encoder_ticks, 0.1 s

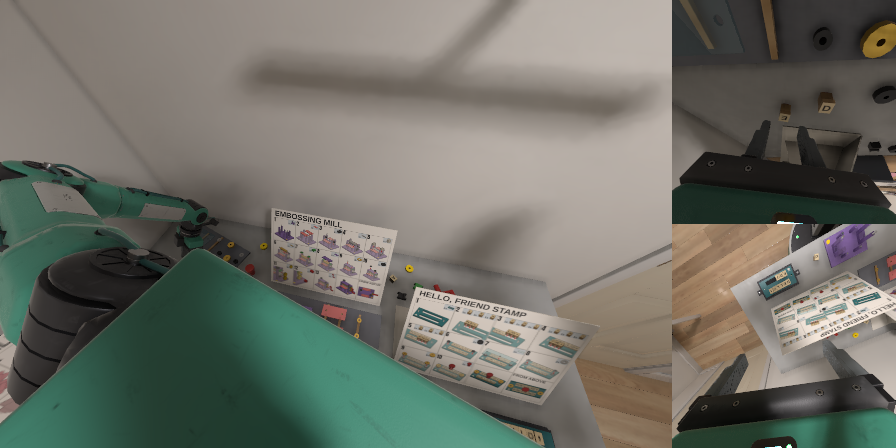R joints 48 77 -25 126 -83 115 -134, 407 -409 494, 0 0 -100, 0 100 0, 110. L joints 40 82 -94 75 85 -66 162, 221 742 69, -52 14 -84, -27 -96 0, 40. Torso joints 840. Base. Head 29 52. Camera 120 37 824, 54 30 -78, 48 -88 0
2596,2921,1766,3485,1108,3352,523,110,2498,2985,976,2900,3012,1294,3894,40,840,0,0,2048,2374,2635

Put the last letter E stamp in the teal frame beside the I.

2597,2920,1766,3485,1108,3352,523,110,2494,2979,974,2895,3010,1299,3890,36,840,0,0,2048,2374,2635
